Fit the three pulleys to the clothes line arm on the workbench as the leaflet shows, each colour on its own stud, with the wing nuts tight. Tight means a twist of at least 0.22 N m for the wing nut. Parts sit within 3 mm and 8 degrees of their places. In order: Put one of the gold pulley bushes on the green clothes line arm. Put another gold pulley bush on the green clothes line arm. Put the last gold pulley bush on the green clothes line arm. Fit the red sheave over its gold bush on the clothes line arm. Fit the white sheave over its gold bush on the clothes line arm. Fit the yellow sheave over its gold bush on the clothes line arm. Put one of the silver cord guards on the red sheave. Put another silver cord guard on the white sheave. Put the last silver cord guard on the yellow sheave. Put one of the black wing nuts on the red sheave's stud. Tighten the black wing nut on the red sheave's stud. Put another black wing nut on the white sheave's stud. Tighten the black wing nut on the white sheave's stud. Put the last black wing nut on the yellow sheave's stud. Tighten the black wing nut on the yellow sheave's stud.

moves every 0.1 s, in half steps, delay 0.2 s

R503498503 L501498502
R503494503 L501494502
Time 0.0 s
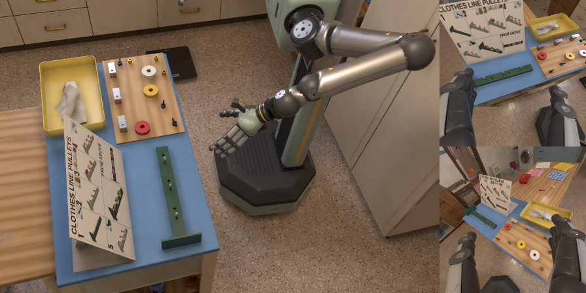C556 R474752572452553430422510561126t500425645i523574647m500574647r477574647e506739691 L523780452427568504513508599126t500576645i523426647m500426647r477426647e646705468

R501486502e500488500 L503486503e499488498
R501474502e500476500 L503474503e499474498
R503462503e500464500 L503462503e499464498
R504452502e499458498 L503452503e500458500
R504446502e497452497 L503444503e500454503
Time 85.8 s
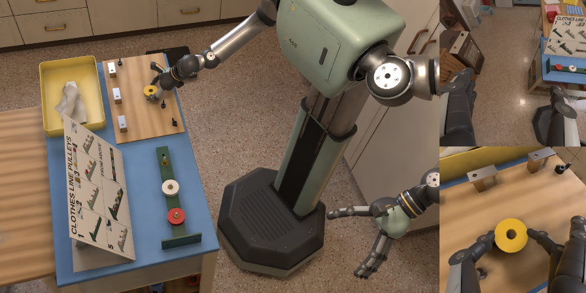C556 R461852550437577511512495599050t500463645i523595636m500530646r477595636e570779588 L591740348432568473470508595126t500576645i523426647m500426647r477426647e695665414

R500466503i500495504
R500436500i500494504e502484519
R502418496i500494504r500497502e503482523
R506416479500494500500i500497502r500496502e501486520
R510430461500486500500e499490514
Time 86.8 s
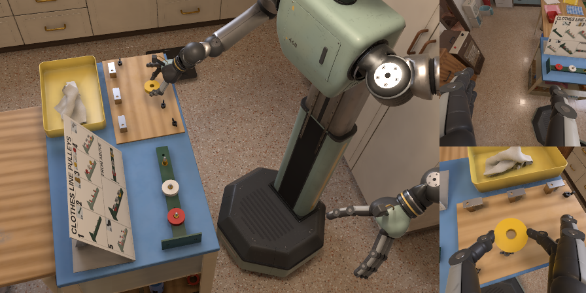C556 R466830530437577495485494599050t500463645i523586642m500531646r477583643e568776594 L591740348432568473470508595126t500576645i523426647m500426647r477426647e695665414

R521500406500464500500r500498500e479512486
R521500406500464500500e476514483
R523502407499464498500r500500499e475516479
R523502407499464498500r500498501e474518475
R523500407500464500500e472520469
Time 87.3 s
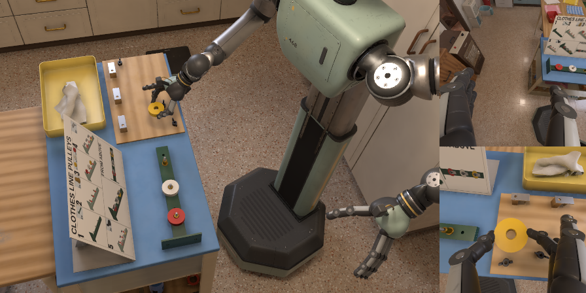C556 R471830506441577477456494590050t500463645i523586642m500531646r477580644e561779590 L591740348432568473469508595126t500576645i523426647m500426647r477426647e695665414

R521500408500464500500e471522464
R523500407499462498500e470524457
R521500408499464498500e469524453
R520502410499464498500e466522448
R516508425499470498500
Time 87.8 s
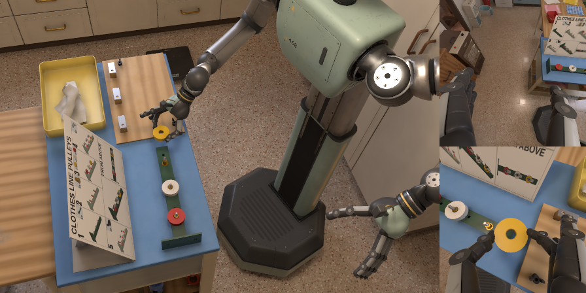C556 R477830477454577457426494567050t500463645i523586642m500531646r477578645e553785579 L591740348432568473469508595126t500576645i523426647m500426647r477426647e695665414

R513514446499478498500
R509524470500486500500
R504528492
R500518503
hold
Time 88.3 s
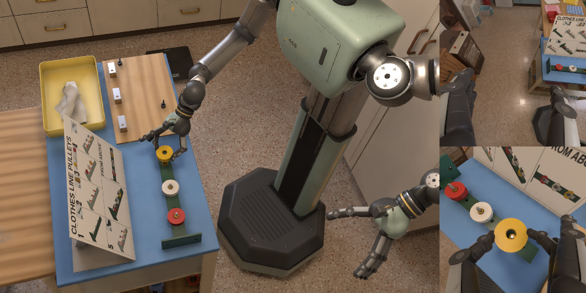C556 R479835466461577451417494556050t500463645i523586642m500531646r477578645e548788572 L591740348432568473469508595126t500576645i523426647m500426647r477426647e695665414

hold
hold
hold
R501502504497500503500
R501508507495500507500
R501514507
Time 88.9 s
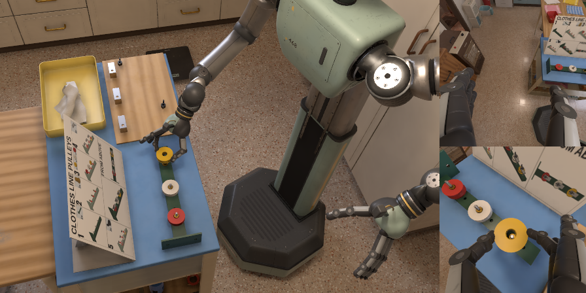C556 R479836466460576449417494556050t500463645i523586642m500531646r477578645e548788572 L591740348432568473470508595126t500576645i523426647m500426647r477426647e695665414

R499516506
R500520503
R500522503
R500526503e497500500
R501528502e497500500
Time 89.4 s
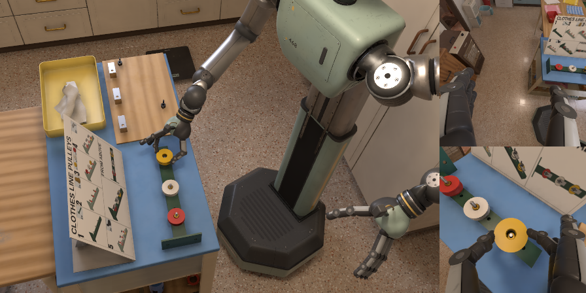C556 R479841467459575449418493556050t500463645i523586642m500531646r477578645e549788573 L591740348432568473470508595126t500576645i523426647m500426647r477426647e695665414

R501528504e499500498
R503524503t500513498m500482496
R500516503t500504499m500494499
Rt500499500m500501500
hold
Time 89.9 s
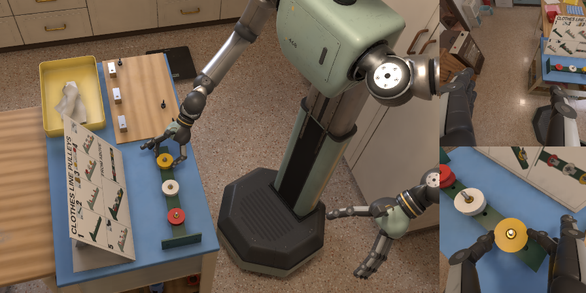C556 R479848467458575449418493556050t500463645i523586642m500531646r477578645e549788573 L591740348432568473469508595126t500576645i523426647m500426647r477426647e695665414

Rt500499500
Rt500499500m500500499
Rt500497500m500502500
Rt500493500i500505496m500509500r500508496
Rt500491500i500509494m500510501r500514492
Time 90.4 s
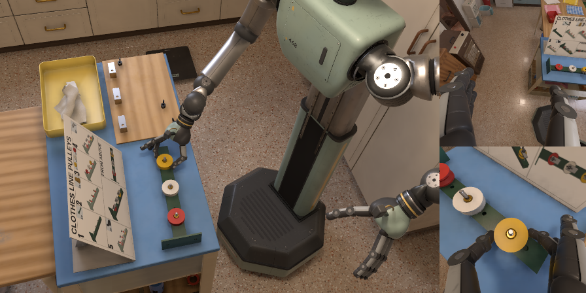C556 R479848467459575449418493556056t500460645i523586642m500534646r477578645e549788572 L591740348432568473470508595126t500576645i523426647m500426647r477426647e695665414

Rt500495500i500509493m500507500r500517489
Rt500499500i500511492m500503500r500516489
R501490502i500505495r500511492
R501474502t500502500i500505496r500507495
R500452503i500505495r500505496
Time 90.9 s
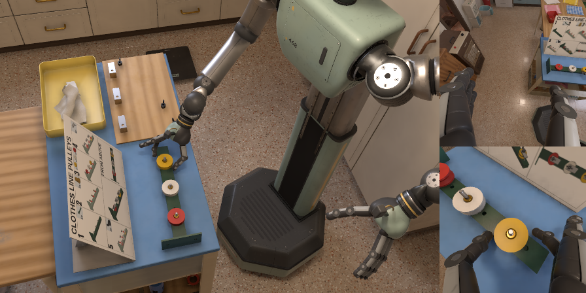C556 R479847467459575449418493556069t500455645i523597634m500542646r477598632e549788573 L591740348432568473470508595126t500576645i523426647m500426647r477426647e695665414

R497428505i500505496
R492434512508490507500
R481456518518476516500
R474474521527462524500e439478523
R472480523531456526500e431472523
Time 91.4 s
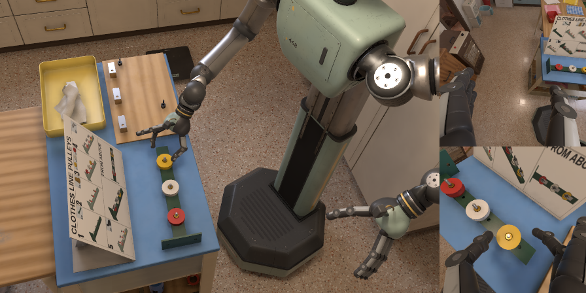C556 R476833469458576451413481545068t500456645i523603629m500542646r477602630e545786576 L591740348432568473470508595126t500576645i523426647m500426647r477426647e695665414

R472482525534452526500t500496500m500504500e431468520
R472486525535448528500t500500501m500500501e434468517
R470492527537444529500t500497500m500503500e433464516
R470496527540442530500m500500501
R469496528541436531500t500496500m500504500
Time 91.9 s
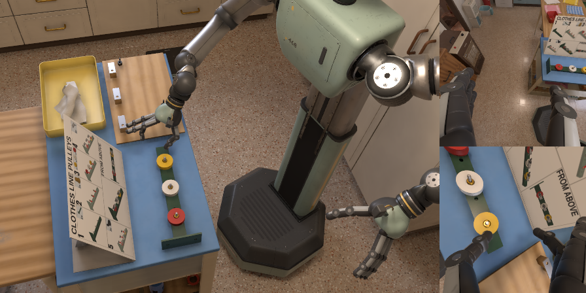C556 R469830475460580456412453496071t500455645i523603629m500543647r477602629e527777581 L590740348432568473470508595126t500576645i523426647m500426647r477426647e695665414

R469496528542434530500m500501500
R470496530544432529500t500497500m500503500
R469496528544428529500m500501500
R470498527543428527500t500497500m500504500
R470498527544428526500t500497500m500501500
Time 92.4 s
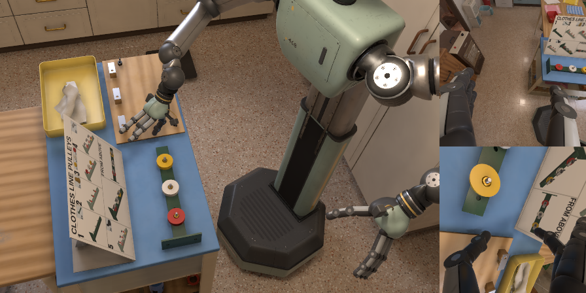C556 R460829483462585464453449428078t500451645i523603629m500546647r477602629e511766583 L591740348432568473469508595126t500576645i523426647m500426647r477426647e695665414

R469496528543426524500t500497500m500504500
R469496528543426522500t500497500m500501500
R469496528543424522500m500504500
R470496527542424523500t500497500m500500499
R471498528540426521500m500504500
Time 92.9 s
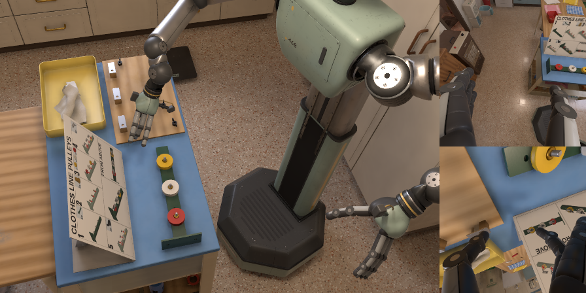C556 R451829491464590475532486406085t500448645i523603629m500550647r477602629e500756582 L591740348432568473470508595126t500576645i523426647m500426647r477426647e695665414

R472498525539426520500t500497500m500500499
R473496524539426520500m500504500
R473496524538428518500t500497500m500501500
R475498523536434512500t500498500m500504500
R478498520534436511500t500498500m500501500
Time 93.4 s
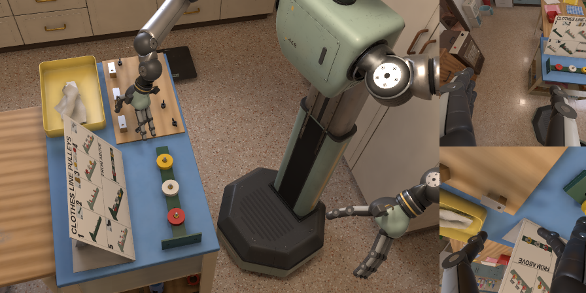C556 R443829498464592483583524450091t500444645i523603629m500553646r477602629e495749581 L591740348432568473469508595126t500576645i523426647m500426647r477426647e695665414

R484498515533438506500m500503500
R486496511532442505500t500498500m500501500
R489496509530446502500t500498500m500503500
R490498510526452500500t500495500m500506500
R493498508519464498500t500492500m500509500
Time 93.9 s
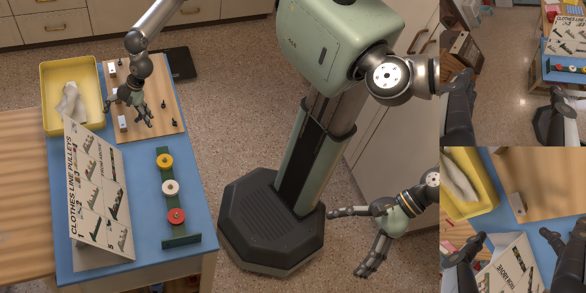C556 R439828501467594490594534504095t500443645i523603629m500555647r477602629e490745577 L590740348432568473469508595126t500576645i523426647m500426647r477426647e695665414

R498498504t500489500m500511500
Rt500489500m500511500
Rt500488500m500511500
hold
hold
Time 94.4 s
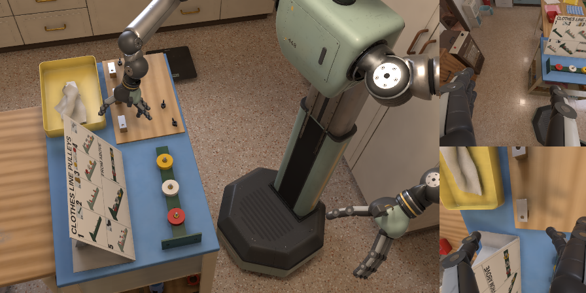C556 R438828502470595493592531522126t500428645i523603629m500572647r477602629e488744575 L591740348432568473470508595126t500576645i523426647m500426647r477426647e695665414

hold
R503498500
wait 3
Ri500498502r500499501
Ri500491507r500492507
Ri500481513r500481513
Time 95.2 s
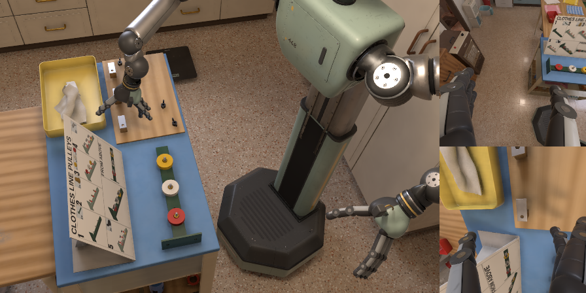C556 R438828502470595493592531522126t500424645i523603629m500574647r477602629e488744575 L591740348432568473470508595126t500576645i523426647m500426647r477426647e695665414

Ri500480513r500475515
Ri500479511r500478512
hold
hold
hold
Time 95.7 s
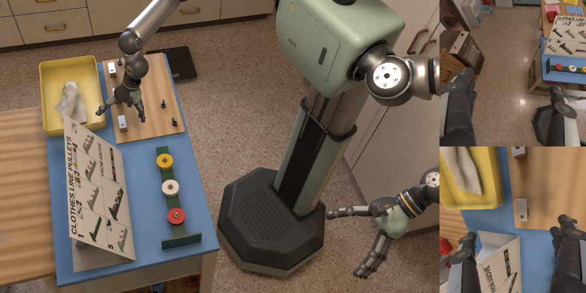C556 R438828502470595493592531522126t500424645i523576646m500574647r477576646e488744575 L591740348432568473470508595126t500576645i523426647m500426647r477426647e695665414

Ri500498501
R501500502502500499500t500504500i500495501m500496500r500496500
R501502502502500496500t500507500i500492500m500493500r500492500
R501504502501500494500t500510500i500490500m500490500r500490500
R498504501502500493500t500510499i500490499m500490499r500489499
R498506501502500490500t500509499i500490499m500489499r500489499
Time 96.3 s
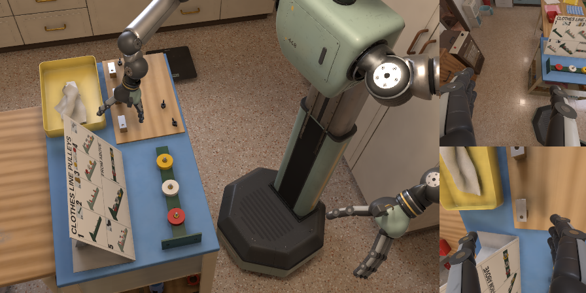C556 R438829502472596493593529522122t500429646i523568647m500569647r477569647e488745574 L591740348432568473469508595126t500576645i523426647m500426647r477426647e695665414

R500506500503500487500t500507500i500489500m500489500r500489500
R501508502503500487500t500506499i500489500m500489500r500489500
R500508500503500487500t500506499i500488500m500489500r500489500
R501510502504500486500t500507499i500488500m500488500r500488500
R500510500504500486500t500508500i500488500m500488500r500488500e485492469
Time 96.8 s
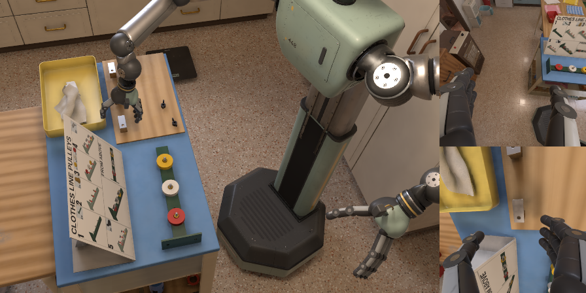C556 R438831502483598496596518523092t500442645i523550647m500551646r477550647e486746568 L590740348432568473470508595126t500576645i523426647m500426647r477426647e695665414

R500510500504500486500t500509500i500488500m500488500r500488500e484488467
R498508501504500486500t500510500i500488500m500488500r500488500e486490467
R500508500503500487500t500510500i500488500m500488500r500488500e489492468
R501506502503500487500t500511500i500495500m500495500r500495500e490492469
R501504502502500490500t500510500i500495500m500495500r500495500
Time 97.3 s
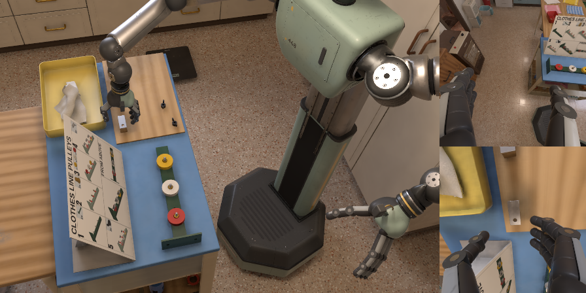C556 R438834502494600499597506523067t500451645i523535647m500535646r477535647e482743560 L591740348432568473469508595126t500576645i523426647m500426647r477426647e695665414

R501504502502500493500t500511500e492494478
R501504502502500496500t500511500e492490483
R500502500502500496500t500502500i500498500m500498500r500498500e492490481
Rt500505499i500496499m500496499r500496499e496494488
Rt500502500i500499500m500499500r500499500
